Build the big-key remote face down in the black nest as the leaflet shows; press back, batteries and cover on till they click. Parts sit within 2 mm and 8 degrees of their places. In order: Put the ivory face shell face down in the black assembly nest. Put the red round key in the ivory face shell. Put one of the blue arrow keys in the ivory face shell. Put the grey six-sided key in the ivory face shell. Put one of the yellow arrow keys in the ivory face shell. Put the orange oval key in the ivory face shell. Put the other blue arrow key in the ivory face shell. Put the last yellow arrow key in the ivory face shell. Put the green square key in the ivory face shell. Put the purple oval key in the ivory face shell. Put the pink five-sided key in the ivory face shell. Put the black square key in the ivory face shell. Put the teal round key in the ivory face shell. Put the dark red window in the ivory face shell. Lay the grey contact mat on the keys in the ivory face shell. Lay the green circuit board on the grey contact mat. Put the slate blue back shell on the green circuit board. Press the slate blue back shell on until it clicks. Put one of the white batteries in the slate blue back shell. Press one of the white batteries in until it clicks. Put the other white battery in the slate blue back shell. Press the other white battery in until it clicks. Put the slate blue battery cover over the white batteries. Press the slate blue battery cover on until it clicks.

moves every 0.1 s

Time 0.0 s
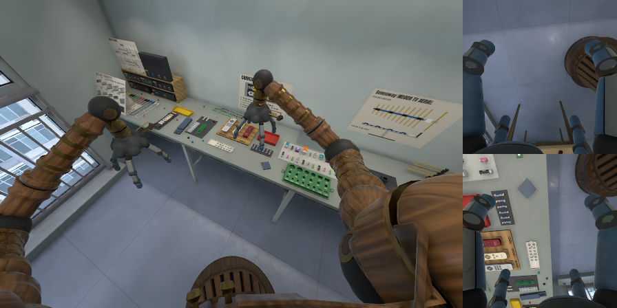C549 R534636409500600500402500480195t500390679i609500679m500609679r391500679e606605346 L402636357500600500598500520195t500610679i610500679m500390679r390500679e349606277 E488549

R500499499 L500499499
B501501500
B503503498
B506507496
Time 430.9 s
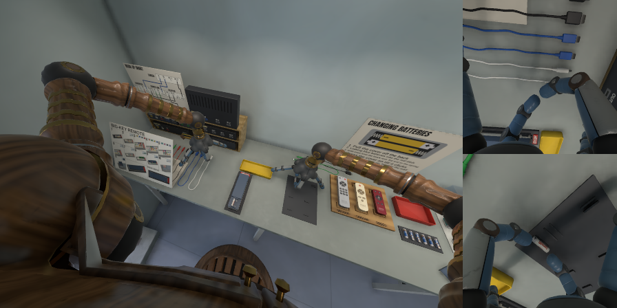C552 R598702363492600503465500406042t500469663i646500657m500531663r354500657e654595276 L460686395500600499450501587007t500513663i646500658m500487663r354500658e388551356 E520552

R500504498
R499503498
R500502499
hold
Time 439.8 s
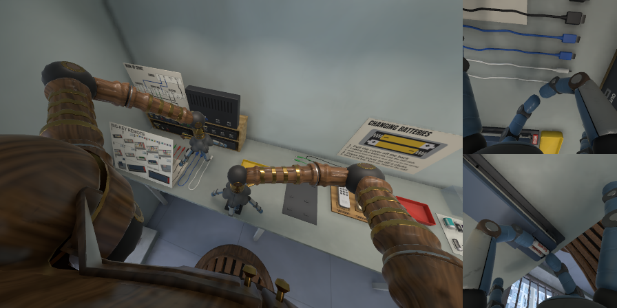C552 R508696326500600500466500406037t500472662i632500668m500528663r369500668e610609311 L460686395500600499450501587007t500513663i646500658m500487663r354500658e389551356 E520552

Rt500497500m500503500
Rm500502500
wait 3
Rt500499501
R501499499t500498501
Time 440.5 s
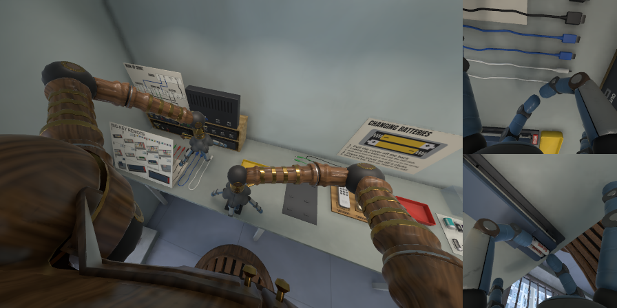C552 R508696326500600500466500406041t500469662i632500668m500530663r369500668e610609311 L460686395500600499450501587007t500513663i646500658m500487663r354500658e389551356 E520552

R501497499
R500496499t500499501
R500495499i504500497m500501500r495500497
R500494498t500501500i509500493r490500493
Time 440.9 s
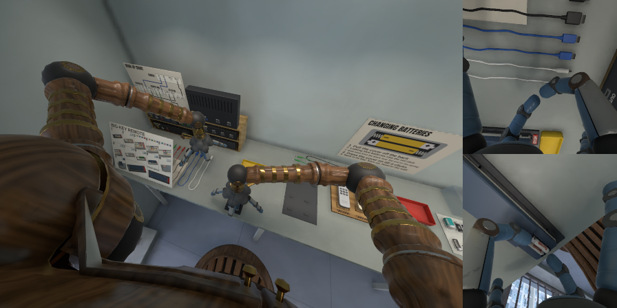C552 R508694326500600500466500406043t500468663i634500667m500531663r367500667e610608311 L460686395500600499450501587007t500513663i646500658m500487663r354500658e389551356 E520552

R501494498i511500492r490500493
R501496499i509500493r491500493
Ri506500495r494500495
hold
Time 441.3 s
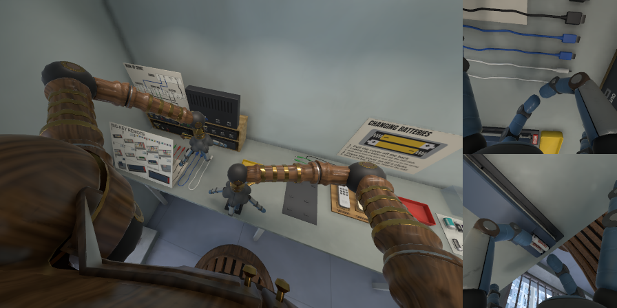C552 R508693326500600500466500406043t500469663i643500661m500531663r356500659e610608312 L460686395500600499450501587007t500513663i646500658m500487663r354500658e389551356 E520552

Ri504500496r497500498
Rt500501500i504500497
Rt500505500m500495500
R500501498t500506500
R500501498500500499500t500510500m500490500
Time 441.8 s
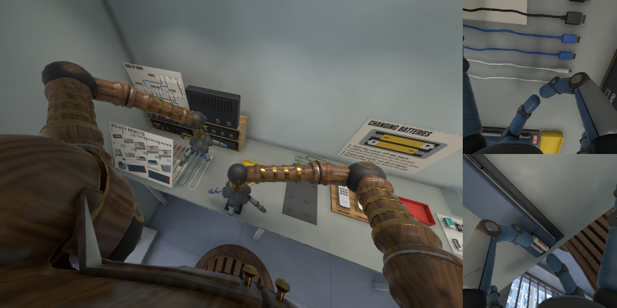C552 R508693326500600500466500406036t500473663i645500658m500528663r354500657e610608312 L460686395500600499450501587007t500513663i646500658m500487663r354500658e389551356 E520552

R500501499t500512500m500488500
R500501499t500512500m500488500
R501502499t500501500m500498499
Rt500505496i497500503m500490494r502500502
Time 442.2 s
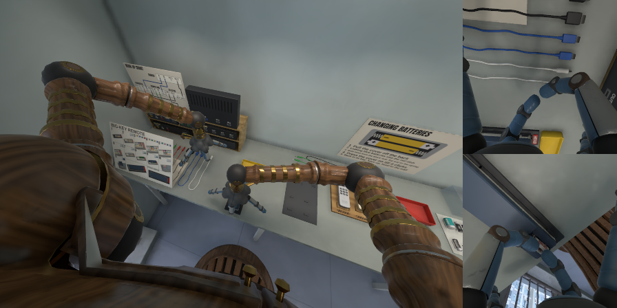C552 R508694326501600500466500406012t500485663i646500658m500517663r354500658e609608312 L460686395500600499450501587007t500513663i646500658m500487663r354500658e389551356 E520552

R500501498t500503500i501500500m500497500r501500500
R500501498t500505497i498500501m500493496r501500501
R500502499t500509494i496500503m500487490r504500503
Rt500500502i501500499m500500502r497500497
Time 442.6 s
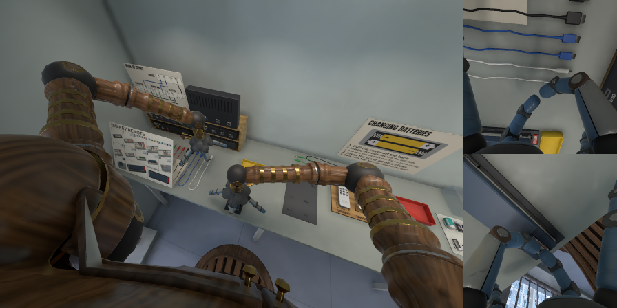C552 R508695326501600500466500406001t500489659i641500662m500510658r357500661e609608312 L460686395500600499450501587007t500513663i646500658m500487663r354500658e389551356 E520552

R501501499t500502500i503500497m500497499r499500498
R501501499t500507496i502500498m500490494r505500504
R501502499t500498502i505500496m500503503r498500498
R500502499i503500497
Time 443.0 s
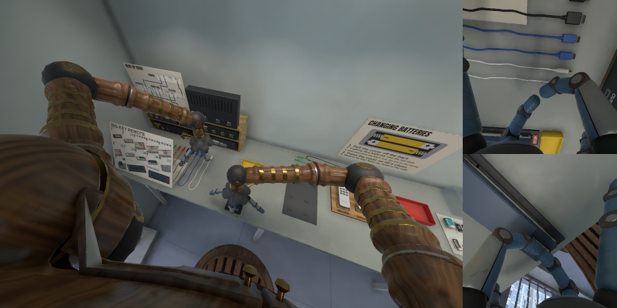C552 R508696326501600500466500406000t500491660i639500664m500507658r359500662e609609312 L460686395500600499450501587007t500513663i646500658m500487663r354500658e389551356 E520552

R500502499i507500493
R501502499i505500496m500504503
R501503498t500497502i506500495m500504503
R501503498t500497503i503500497m500505504
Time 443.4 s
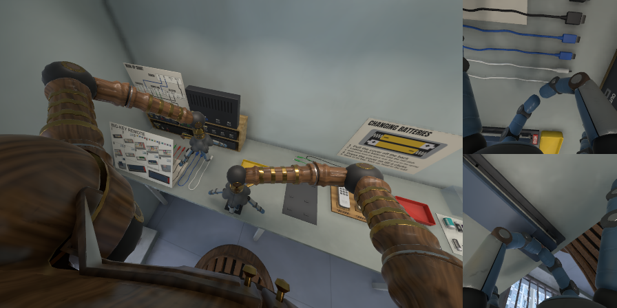C551 R508696326500600500466500406000t500490661i642500661m500509660r354500657e609609312 L460686395500600499450501587007t500513663i646500658m500487663r354500658e389551356 E520552

R501504499i504500496
R501504499t500497503m499505504
R501503499t500496503m499505504
hold
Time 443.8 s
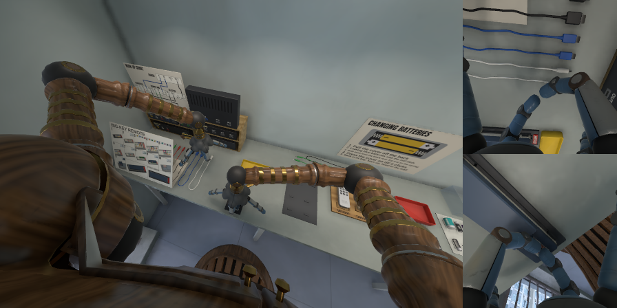C551 R508697326500600500466500406002t500489662i646500657m500511662r354500657e609609312 L460686395500600499450501587007t500513663i646500658m500487663r354500658e389551356 E520552

Rt500496504
R502503499m499506505
Rt500495504
Rt500496503m500505504
hold
Rt500497503
hold
Rm500504504
R501501498
R501499498t500498502m500503503
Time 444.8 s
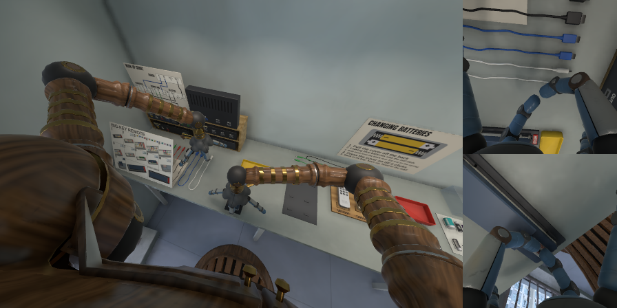C551 R508697326500600500466500406006t500487663i646500657m500513663r354500657e609609311 L460686395500600499450501587007t500513663i646500658m500487663r354500658e389551356 E520552

R501498499t500499502m500502502
R500495499t500496501m501505501
R500493499t500491500m501510500
R500492499t500498499m500502499
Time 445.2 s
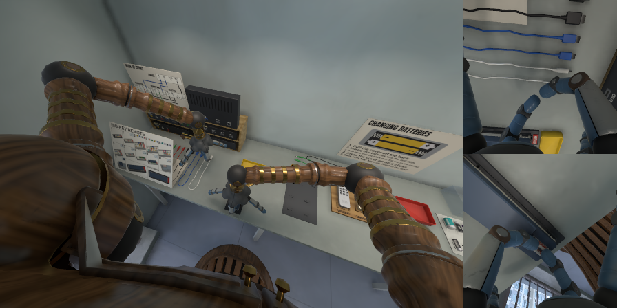C552 R508695326501600500466500406015t500483665i646500657m500517664r354500657e609609312 L460686395500600499450501587007t500513663i646500658m500487663r354500658e389551356 E520552

R501492499t500496498m500504498
R501493498t500499499m500501499
R501494498t500492499m500507499
R500496499t500488500m500512500
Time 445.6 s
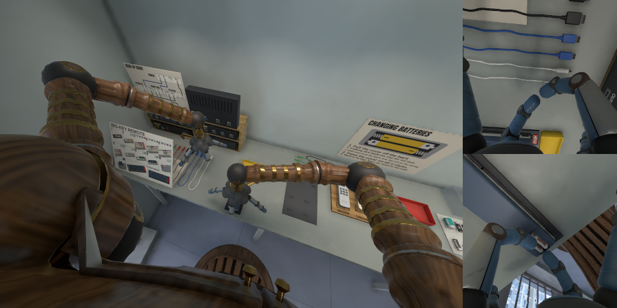C552 R508692325500600500466500406023t500478663i646500657m500521663r354500657e610607312 L460686395500600499450501587007t500513663i646500658m500487663r354500658e389551356 E520552

Rm500511500
R501499499
R501499499
hold
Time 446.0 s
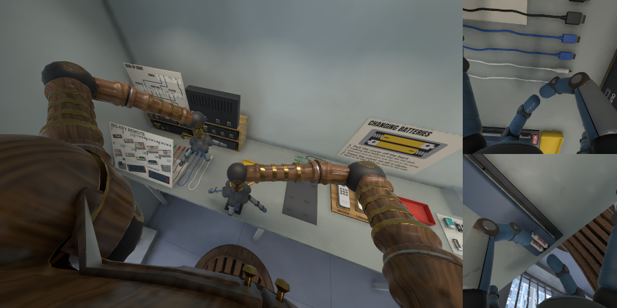C552 R508692326500600500466500406044t500468663i646500657m500532663r354500657e610607312 L460686395500600499450501587007t500513663i646500658m500487663r354500658e389551356 E520552

R502498499t500499500m500501500
R510494497501502500500
R519490494501503500500t500498500m500502500
R529487490500504500500
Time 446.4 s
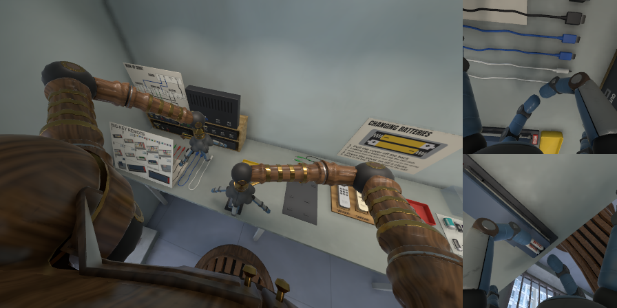C552 R514689324500600501463501407047t500467663i646500657m500533663r354500657e614606310 L460686395500600499450501587007t500513663i646500658m500487663r354500658e389551356 E520552

R536487488499505500500e535489483
R542492487500505501500e539490477
R545497486500505500500
R546499484500506500500
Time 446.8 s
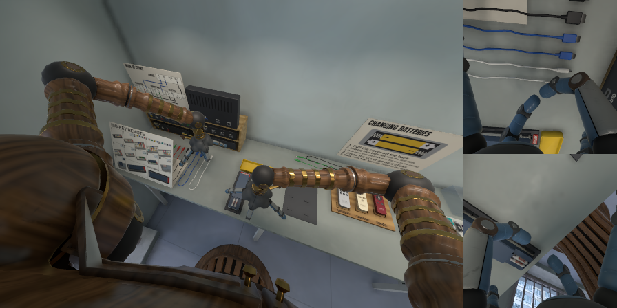C552 R532686319500600501456501410048t500466663i646500657m500534663r354500657e631602300 L460686395500600499450501587007t500513663i646500658m500487663r354500658e388551356 E520552

R546499484500506500500
R546500484500506500500
R545499484500506500500
R546499483500506500500
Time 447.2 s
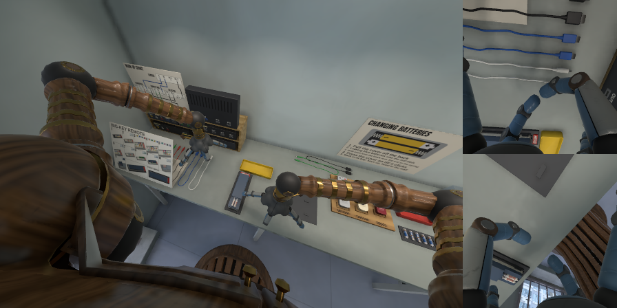C551 R552686312499600502447501415048t500466663i646500657m500534663r354500657e649599283 L460686395500600499450501587007t500513663i646500658m500487663r354500658e388551356 E520552

R547499483500506500500t500500501m500500501
R548499484500506500500
R548499484500506500500
R548499483500505500500
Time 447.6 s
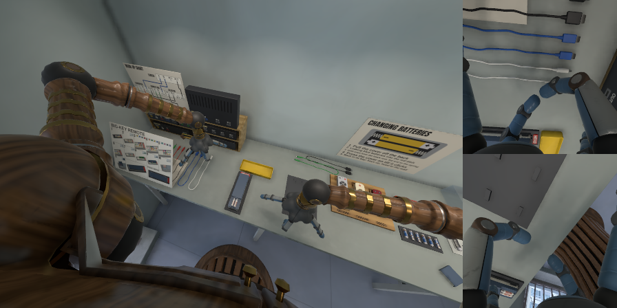C551 R573685306498600503440501420048t500466664i646500657m500534664r354500657e663592261 L460686395500600499450501587007t500513663i646500658m500487663r354500658e388551356 E520552

R547499483500505500500
R547499483500506500500
R548498483500507500500
R548499483500506500500
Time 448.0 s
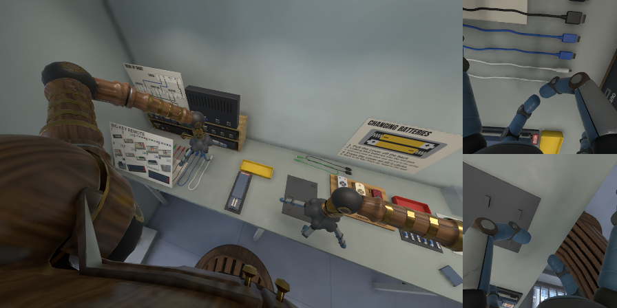C551 R593685298498600503433501426048t500466664i646500657m500534664r354500657e671582237 L460686395500600499450501587007t500513663i646500658m500487663r354500658e388551356 E520552

R548500483500506500500
R548500482501506500500
R548499482501506500500t500499500m500501500
R548499482500506500500
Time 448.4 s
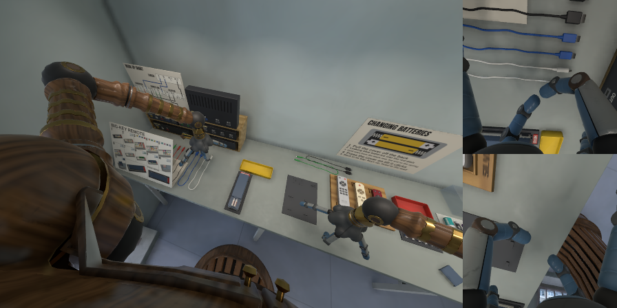C551 R615685291498600504427501432049t500466664i646500657m500534664r354500657e674572215 L460686396500600499450501587007t500513663i646500658m500487663r354500658e388551357 E520552

R548500483500506500500
R547500483500506500500
R547500482501506500500
R547500482501506500500
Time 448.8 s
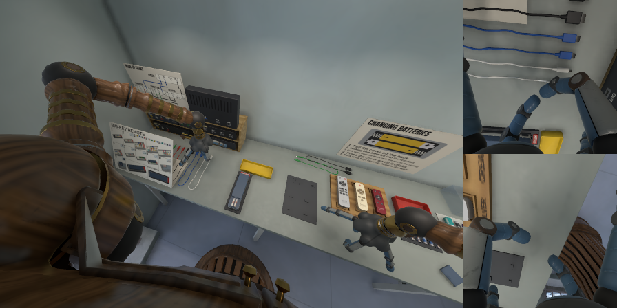C551 R636685284497600505421501439050t500465664i646500657m500535664r354500657e672564198 L460686396500600499450501587007t500513663i646500658m500487663r354500658e388551357 E520552

R547499483500506500500
R548498483500506500500
R548498483501506500500
R547499483501506500500
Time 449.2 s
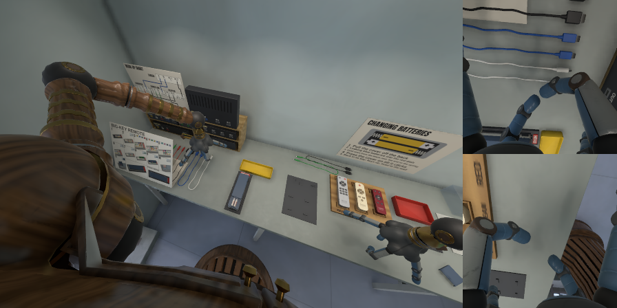C551 R657685277497600506416501446050t500465664i646500657m500535664r354500657e669558186 L460686396500600499450501587007t500513663i646500658m500487663r354500658e388551357 E520552

R546499483500506500500t500500501m500501501
R546499483500506500500
R547499483501506500500
R547499483501506499500
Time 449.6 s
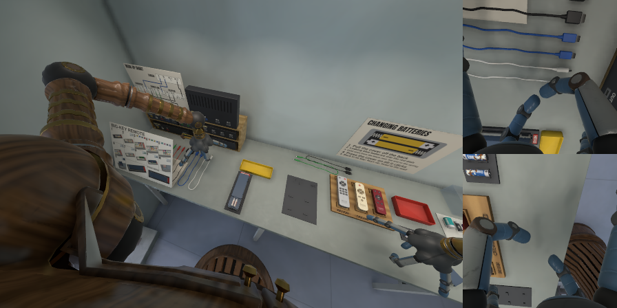C551 R678685270497600507411500454051t500465665i646500657m500536665r354500657e666557179 L460686396500600499450501587007t500513663i646500658m500487663r354500658e388551357 E520552

R547499483500506499500e498502495
R546499483500506500500e499502497
R546499484501506500500e499505498
R546500484501506499500e500509499
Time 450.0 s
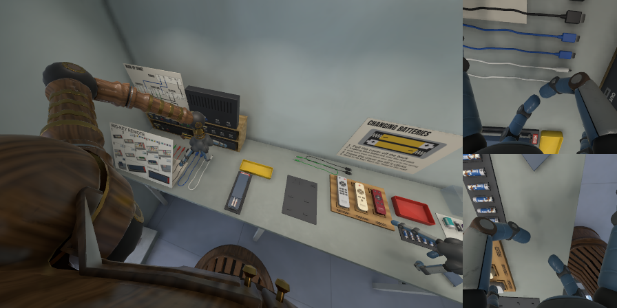C551 R699685263496600508407500462051t500465665i646500657m500536665r354500657e665558176 L460686396500600499450501587007t500513663i646500658m500487663r354500658e388550357 E520552

R545499484500506499500e501510501
R548499483500505499500e502510505
R548505483501503500500e503516508
R549508485501503499500e504520511
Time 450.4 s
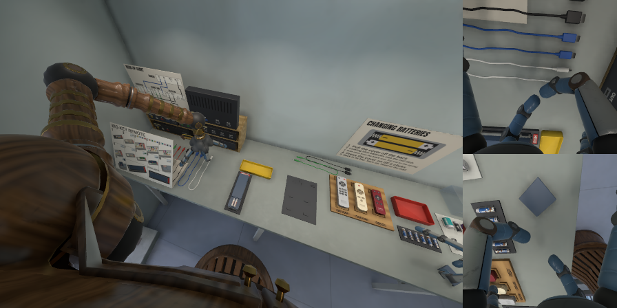C551 R720688256496599509405499468051t500465665i646500657m500536665r354500657e665565177 L460687396500600499450500587007t500513663i646500658m500487663r354500658e388552357 E520552

R546513485501503499500e505523515
R535517489
R524516492500502499500
R511519495
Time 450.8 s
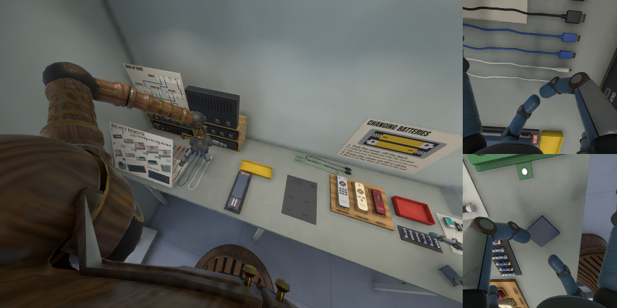C551 R734695251496599510404499472051t500465665i646500657m500536665r354500657e666575183 L460686396500600499450500587007t500513663i646500658m500487663r354500658e387551357 E520552

R504516497
R500509499
hold
hold
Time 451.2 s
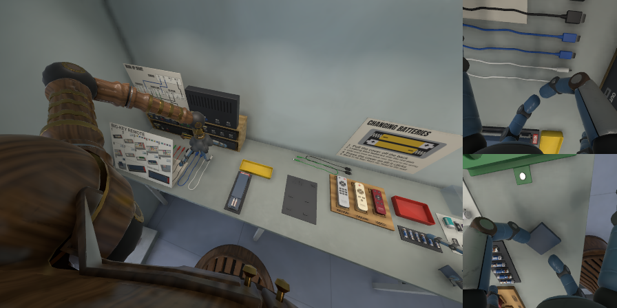C551 R735698251497599510404500472051t500465665i646500657m500536665r354500657e666579185 L460686396500600499450500587007t500513663i646500658m500487663r354500658e388551357 E520552

R499498499500500499500
hold
R499500500
R498501500
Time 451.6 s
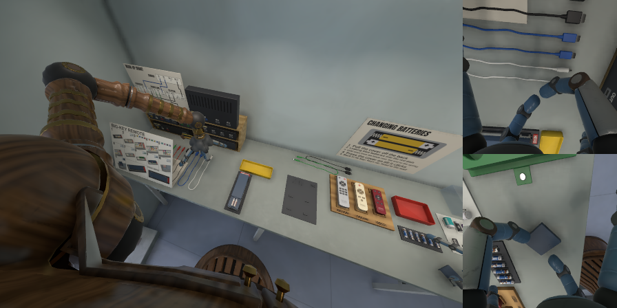C551 R735699251497599510404500472051t500465665i646500657m500536665r354500657e666579185 L460686396500600499450500587007t500513663i646500658m500487663r354500658e388551357 E520552

R498502500
R498503499500499500500
R498504500
R498504500
